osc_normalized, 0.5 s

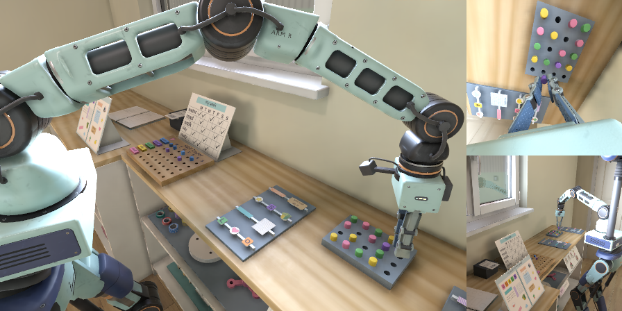R 675 -240 845, 8 -6 -99, 68 74 1, 15. Base. Camera 204 -481 1281, 33 82 -48, 92 -38 -2

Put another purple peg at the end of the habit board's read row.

[-0.230, 0.443, 0.053, -0.004, 0.030, 0.340, 0.88, 0.000, 0.000, 0.000]
